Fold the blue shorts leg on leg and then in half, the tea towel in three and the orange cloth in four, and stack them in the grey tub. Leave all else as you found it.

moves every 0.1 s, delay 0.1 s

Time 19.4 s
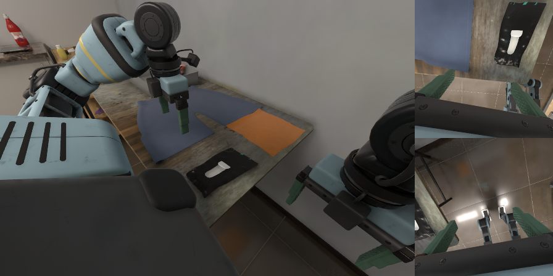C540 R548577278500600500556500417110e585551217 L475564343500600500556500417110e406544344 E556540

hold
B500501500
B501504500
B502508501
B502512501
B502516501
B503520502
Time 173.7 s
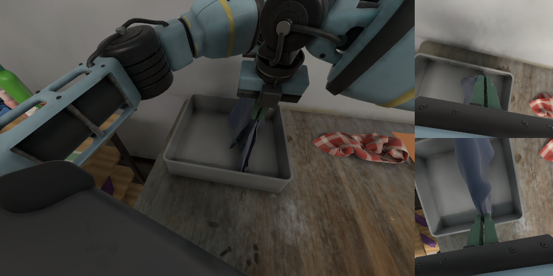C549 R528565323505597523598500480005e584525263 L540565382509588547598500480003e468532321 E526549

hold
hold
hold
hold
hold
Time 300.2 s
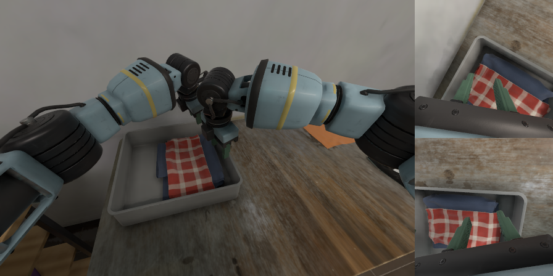C540 R509589341510598516553509416051e572535296 L488585380509592537555527421040e436546298 E500540

R523499507502483498500 L508501488498483496500
R523500508502483497500 L510501487498483496500e502498500
R523500508502483497496 L511500487498483496500
R523500508502483497500 L511500487498483496500
R525500509502483497500 L512502486498483496500
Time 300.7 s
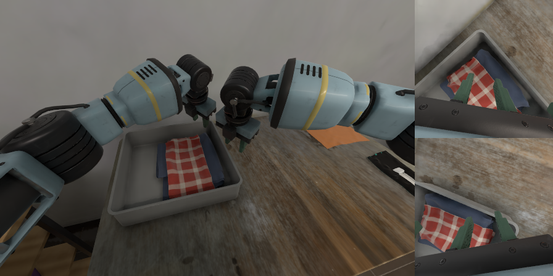C540 R521589345509597523577508437043e584535294 L493586373504593537579519442040e437546298 E500540

R525500510502483498500 L513502486499483496500
R525500510502483498497 L513502486499483496500
R525501510502483498507e521499491 L514502485499483496500
R526501510502482497500 L515503485499483496500
R526501510502482497500 L515504485499483497500
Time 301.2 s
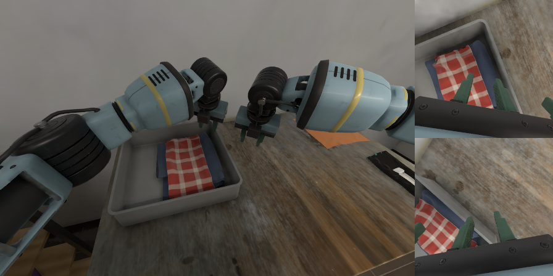C540 R535589350504596529593506465040e596535289 L500586365500594535595511470040e440548298 E500540

R526502511502483498500 L516504484500484497500
R526502511502483498500 L517504484500484497500
R526502511502483498503 L516504485500484496503e512501499
R526502511501482498500 L518505484500484496500e512501498
R526502511501483498496 L517506485501485497496
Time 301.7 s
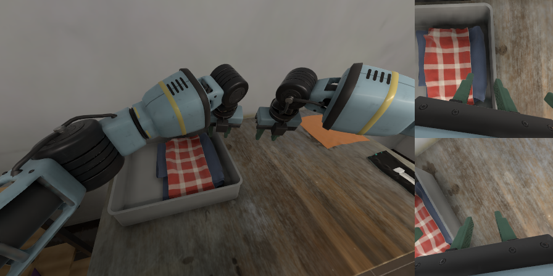C540 R549590355498594533600502497043e606537284 L508589357496594534600505500043e446550297 E500540

R521502508501487499500 L514505487501489498500
R514501506501491499500 L509503491500492498500
R507501503501495499500 L505502495
hold
L500500500500500500500
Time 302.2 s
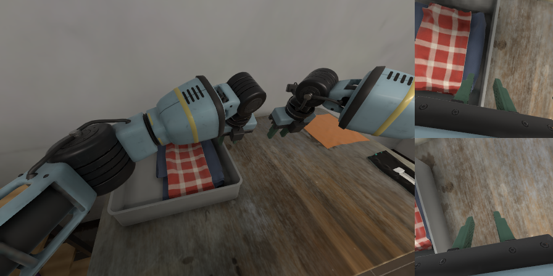C540 R559591359493594534598500519039e610539280 L515591351493594533598500519039e451551297 E500540

hold
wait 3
B500498500
B501495500
R501500500 B502492500
B503490501
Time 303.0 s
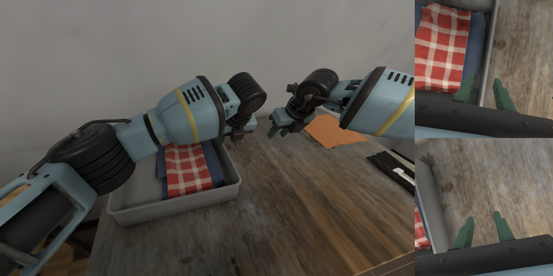C540 R559590359494594534598500519039e610539280 L515591351493594534598500519039e451551297 E500540

B503488501
B503485501
L500500500 B504483501
B505480501
B505478501
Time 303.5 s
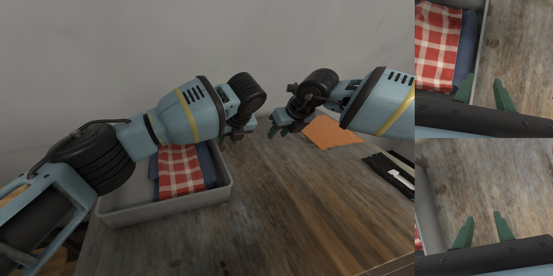C540 R559590359493594534598500519039e610539280 L515591351493594534598500519039e450551297 E500540

B505476501
B506474501
B507472501
B507470502
B507468502
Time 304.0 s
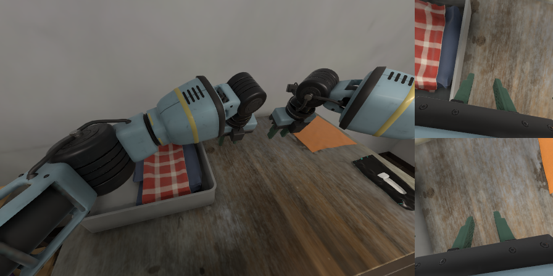C540 R559590359493594534598500519039e609539280 L515591351493594534598500519039e450551296 E500540

B507467502
B508466501
B509465502
B509463502
B509462502
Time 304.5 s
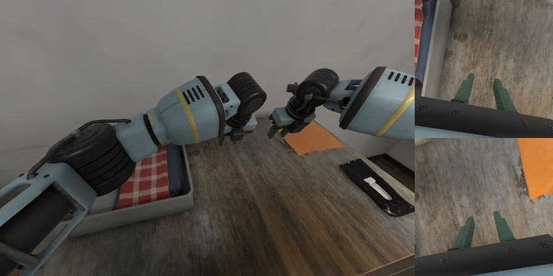C540 R559590359493594534598500519039e609539280 L515591351493594533598500519039e449551296 E500540

B509461502
B509461502
B509460502
B509459502
B509459502
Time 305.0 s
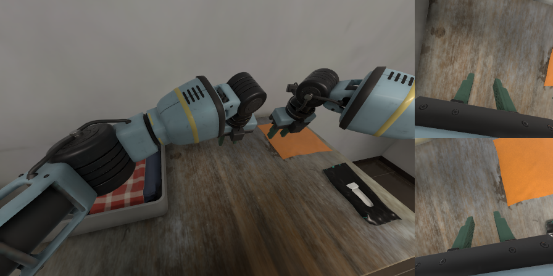C540 R559590359494594534598500519039e609539280 L515591351493594533598500519039e449551296 E500540

B509460502
B510460502
B510460502
B509461502
B509462502
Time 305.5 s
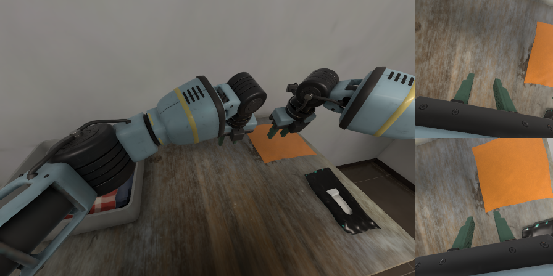C540 R559591359493594534598500519039e608539280 L515591351493594533598500519039e449551296 E500540

B509462502
B508463502
B508464502
B508466501
B508467501
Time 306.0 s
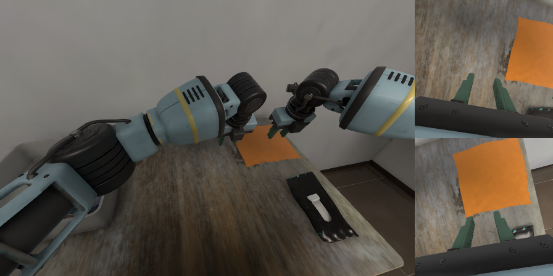C540 R559591359493594534598500519039e609539280 L515591351493594533598500519039e449551296 E500540

B507468502
B507470502
B507472501
B506474501
B506475501
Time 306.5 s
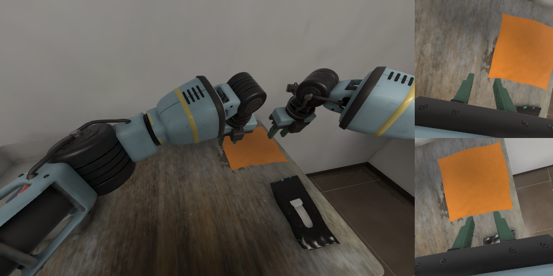C540 R559591359493594534598500519039e609539280 L515591351493594533598500519039e450551296 E500540

B505478501
B504480501
B504482501
B504485501
B503487501
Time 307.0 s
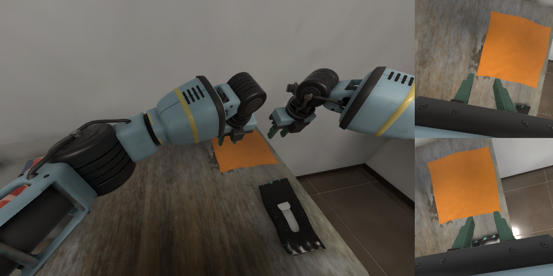C540 R559590359493594534598500519039e610539280 L515591351493594534598500519039e450551296 E500540

B502490501
B502492500
B501495500
hold
hold
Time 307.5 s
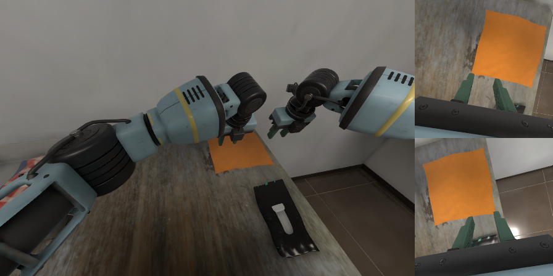C540 R559591359493594534598500519039e610539280 L515591351493594533598500519039e451551296 E500540

R499500500500500500503 L499500500
R500504501500500500503 L499504501
R500509502500499500503 L499509502500501500503
R499514502500498500495 L499514502
R499517503500498500500 L498517503500501500495
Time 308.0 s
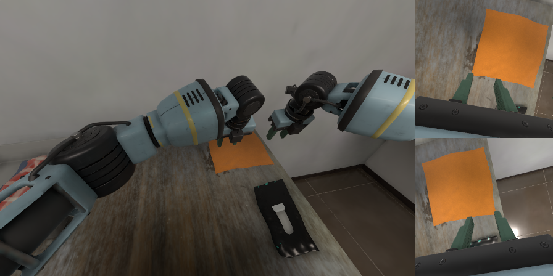C540 R559593360493594534598500520037e610540281 L514593351493594533598500518042e451552297 E500540

R499519503 L498519503500502500500
R499518503500498500500 L498519502
R498518503 L499518502500501500500
R499518503500499500500 L499519502500501500500
R499519502500499500503 L499519502500502500500
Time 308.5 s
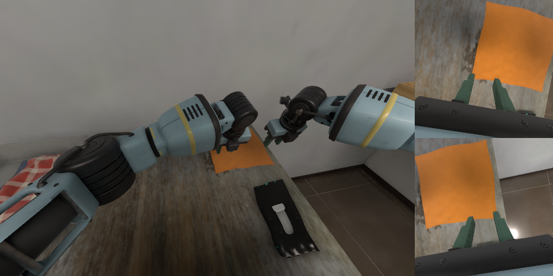C540 R558603361492594533597500523037e609544282 L513603353494594534599500516037e450558296 E500540

R499519502 L499519501500501500503
R499519502500499500496 L499519501
R500519502 L499518501500501500500
R500519501 L499519501500501500496
R499519500500499500500 L499519501e499507498
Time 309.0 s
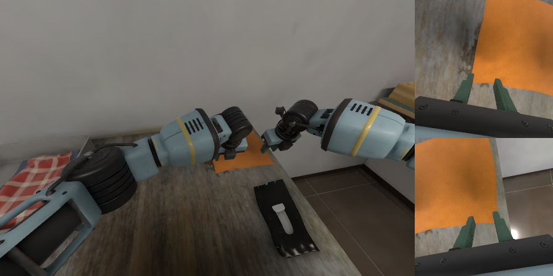C540 R558613363492594533597500525036e608549283 L513614353495594534599500514038e450563295 E500540

R499519501 L500518500e500506498
R500519501 L500518500e500507498
R501518500 L501519500
R500518499 L500518500
R500514500 L500514500
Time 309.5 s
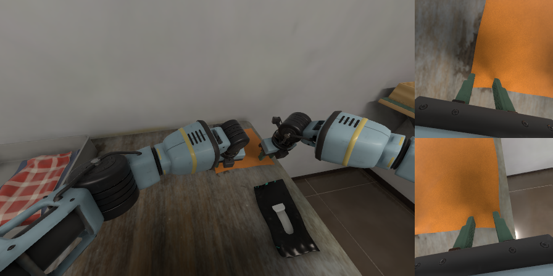C540 R558622363491594533597500525036e606554283 L513623353495594534599501514036e450567294 E500540

R500509500 L500510500
R500505500 L500505500
hold
hold
R498503500500500500494 L501503500500500500495
R497503499500500500490 L502503500500500500490
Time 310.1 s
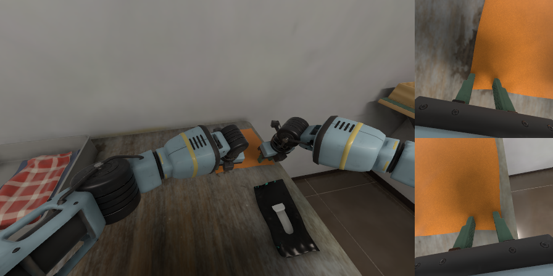C540 R558626363491594533597500525036e606556284 L513626354495594534599500514036e451569294 E500540

R497503499 L502503500
R499503499499500500494 L501503501499500500494
R498503499 L502503501
R499503499500500500495 L501503501500500500495
R498503499 L502503501
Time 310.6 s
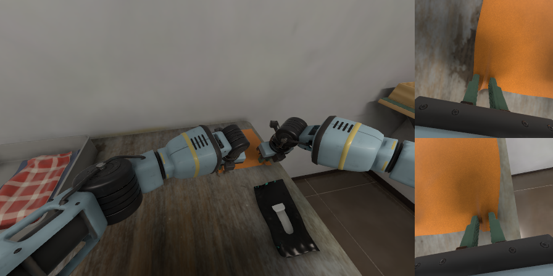C540 R556626363491594533597500525020e605556284 L514626354495594534599500514020e452569293 E500540

R499503499499500499495 L501503500500500500495
R498503499 L502503500
R499502500500500500497 L502503501499500500497
R499502499
R500502499500500500495 L502503501500500500495
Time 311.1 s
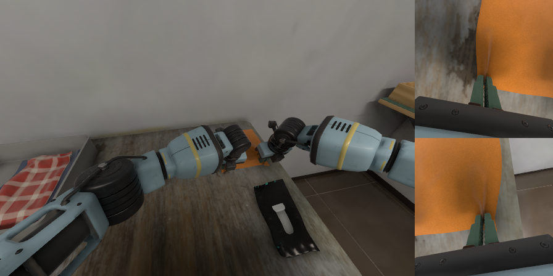C540 R555626362492594534597499526005e605556284 L515626354496594534599500514004e453569293 E500540

R499502500
R499502500 L501503500
hold
hold
hold
R499495501 L500496501
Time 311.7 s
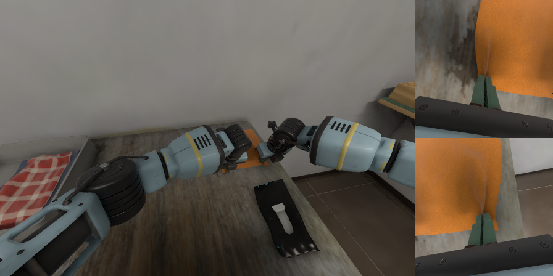C540 R555626362492594534597499526002e605556284 L516626354495594534599500514002e454569293 E500540

R498487503e498490502 L499488503
R498477505 L497477506
R497471505 L496470507
R496470505 L496470505
R495468506 L496469505
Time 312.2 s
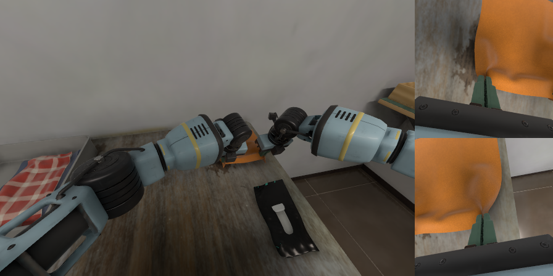C540 R553617364492594534597499526002e604552285 L515617356496594534599500514002e453565294 E500540

R493469505 L494470505
R492469505 L493470506
R491470506 L492470505e495481505
R491471505 L491470504
R490471504 L490470504
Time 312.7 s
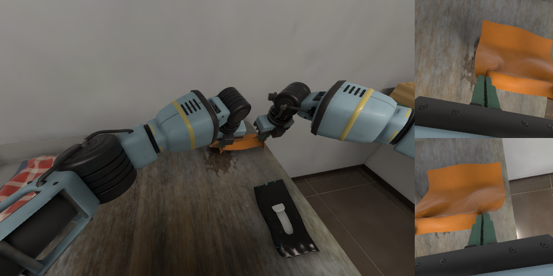C540 R549600367492594534597499526002e601544287 L511600359495594534599500514002e451556296 E500540

R489470503 L489470503
R487471502 L487471502
R486473501 L486472501
R485474499 L485473498
R483473497 L483474497500500501500
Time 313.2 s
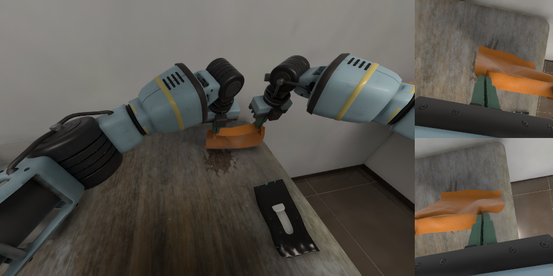C540 R543584368492594533597499526002e596537289 L504584360496594534599499514002e445549298 E500540

R482474495 L481475495
R480476493501500500500e490484501 L481476493e479489500
R479477492 L479478492501500500500e475489500
R479478491501500501500 L478479491
R478481490 L478481489501500500500
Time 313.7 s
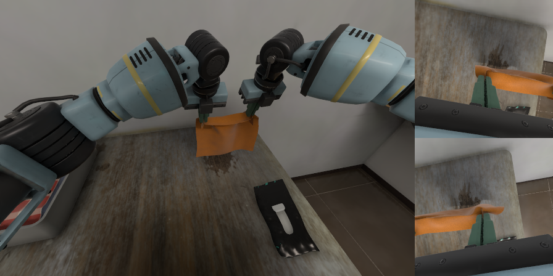C540 R532571365492593535597499525002e590530290 L494571357495593536599500514002e435543298 E500540

R477484488501500501500 L478483488
R475484487 L476485487501500501500e472488496
R476486486 L475487486e469485494
R474490485 L474489485e468482492
R474494484 L474493484e468488491
